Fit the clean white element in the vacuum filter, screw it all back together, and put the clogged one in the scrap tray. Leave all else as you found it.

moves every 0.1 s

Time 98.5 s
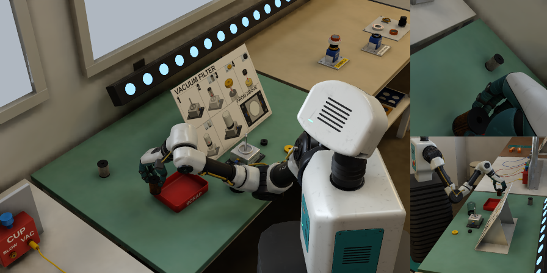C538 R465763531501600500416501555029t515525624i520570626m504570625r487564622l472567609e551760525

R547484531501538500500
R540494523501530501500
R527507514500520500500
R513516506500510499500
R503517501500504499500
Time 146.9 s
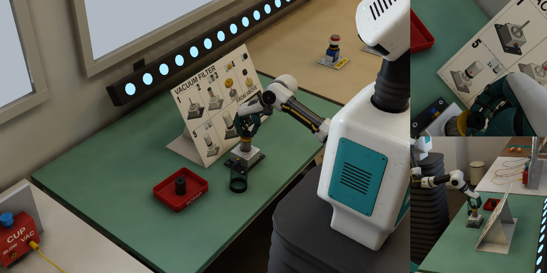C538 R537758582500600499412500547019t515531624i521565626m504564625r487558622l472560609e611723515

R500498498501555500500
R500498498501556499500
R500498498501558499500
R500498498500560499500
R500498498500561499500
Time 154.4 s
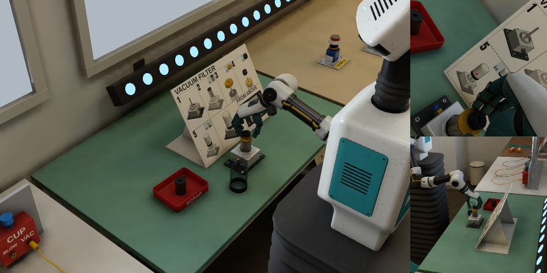C538 R537759582501600501402501518034t515522624i521572625m504571625r487572622l472574609e611722516

R499497500499445500500
R499497500499445501500
R500497501499446501500
R499497500499451500500
R499497499499456500500
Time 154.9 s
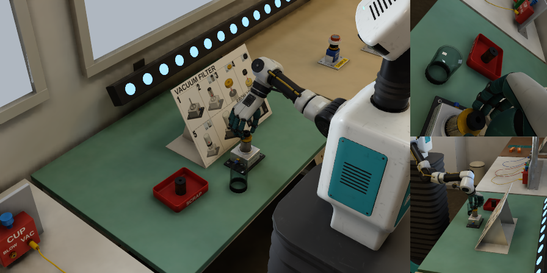C538 R537759582500600501427501432034t515522624i521572625m504571625r487572622l472574609e594708532

R500497498499464500500t500505500i500491500m500495500r500495500l500491500
R500496498499478500500i500490500l500490500
R501496497500491499500t500505500i500495500m500495500r500495500l500495500
R501497498t500504500m500495500r500495500l500497500
Rt500504500i500500499m500495500r500495500
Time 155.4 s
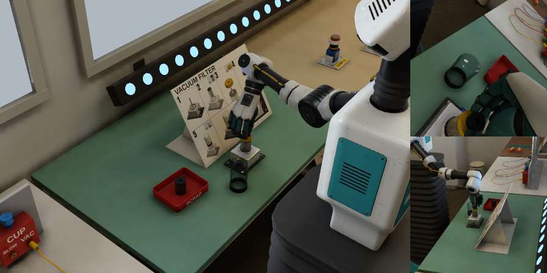C538 R537758582500600500449500414022t515528624i521566626m504565626r487565622l472566609e582699536

R500498499500500500500t500502500
Rt500505499i500494499m500499499r500495500l501496500
Rt501511497i500491498m500498498
R500498498500506500500
R501498499500521500500t501512497i500491498m500496499r500498500l500498500
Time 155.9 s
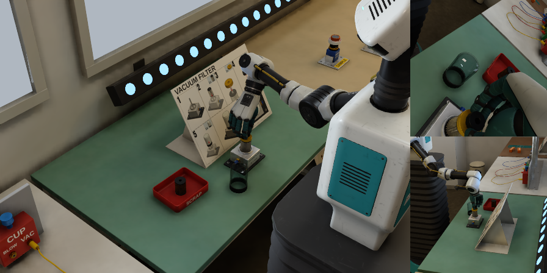C538 R537759582500600500443500418020t515530624i521565625m504564625r487559622l473561609e583700536

R501498498500534500500
R501498498500544500500i499491498
R501498498500550500500t501513496i499490497
R501499498500554501500t502515495i499489497m501495498
R501499498501554501500t502516495
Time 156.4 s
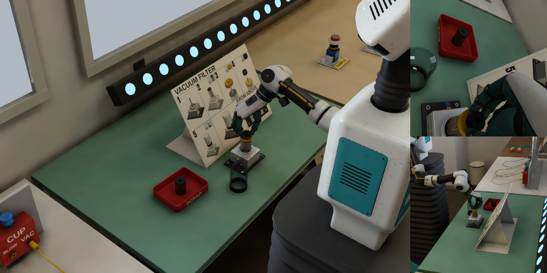C538 R537759582500600500401500487019t514531624i522565626m504564625r487558622l473560609e606715526

R500498498501555500500t503515495
R500498498501555500500
R500499498501555500500
R500498498501555500500
R500498498500554500500i498488496m500494498
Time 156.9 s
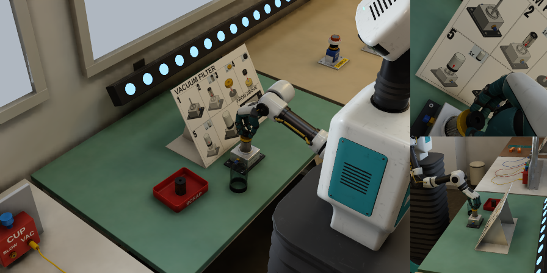C538 R537758582499600500433500574019t515531624i522565626m504564625r487558622l473560609e606726507

R500499498500556499500
R500499498500560499500
R500498498501562498500
R500498498501563498500
R500498498500564499500
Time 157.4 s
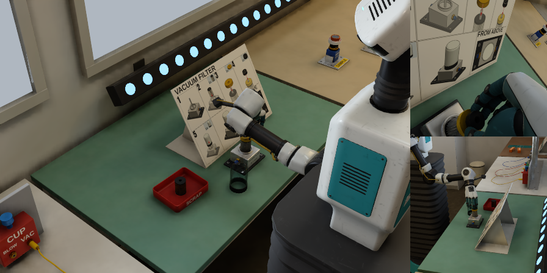C538 R536759582499600500534500594019t516531624i521565626m504564625r487558622l473560609e584724498

R500498498500564499500
R500498498500560499500
R500498498500557499500
R501498498499543499500t500507498i500493498m500498499
R501497498499524499500t499500500i500500501m500500501
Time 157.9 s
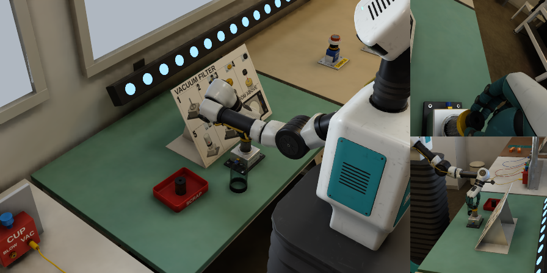C538 R536759582500600500596500529019t516530624i521565626m504563625r487558622l473560609e564708512

R501497498500497500500t500498500i500503500m500503500r500502500l500502500
R500498497500471501500t500497500i500505500m500505500r500505500l500505500
R501499497500451501500t500494500i500507499m500508499r500512500l501510500
R501498498500442500500t499494500i500505499m500506500r500512500l500510500
R501498499501439500500t499496500i500502500l500509500
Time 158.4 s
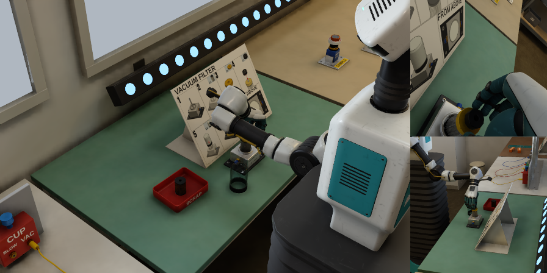C538 R537759581500600499557501582034t516523624i521572625m504571625r487570622l473570610e574718503

R501498500501438500500
R501498500501437500500i500499500
R501498500501437500500
R500498499501439501500
R500497499500441501500
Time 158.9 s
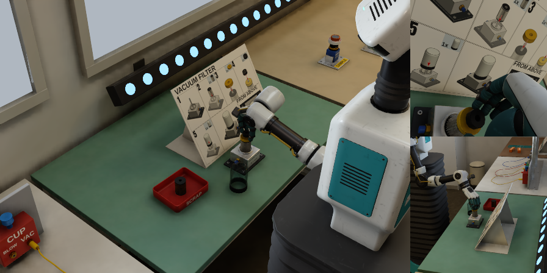C538 R537759581501600500453500588034t515522624i521571625m504571625r487572622l473574610e597727500

R500497500500444501500
R499497500500445501500
R499498500499446501500
R499497500499446501500
R500497501499446501500
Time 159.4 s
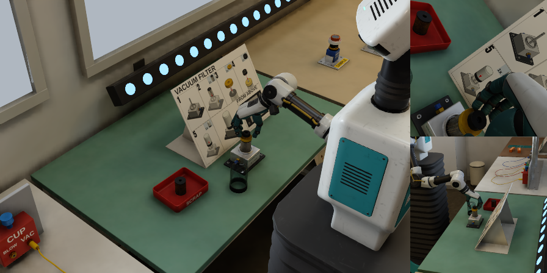C538 R537759581501600501400501509034t515522624i521571625m504571625r487572622l473574610e610721518

R500497501499446501500
R499497500499446501500
R499496500499447500500
R499496499499452500500
R499497499499457500500t500502500i500498500m500498500r500497500l500498500
